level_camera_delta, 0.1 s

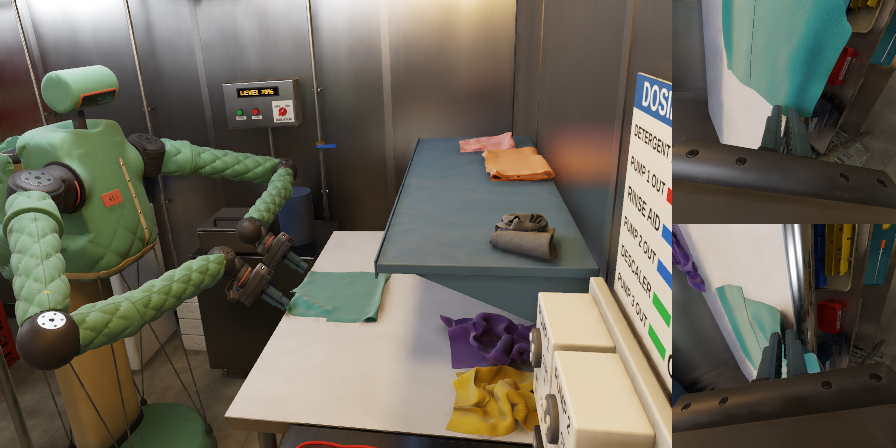R -202 723 1363, 77 63 -8, -63 77 7, 7. L -162 726 1604, 78 59 -20, -57 81 15, 8. Base. Camera 1646, -3 34 94, 100 8 0

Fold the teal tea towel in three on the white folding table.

R496504502500500500495 L495504500500500500492 B500500500
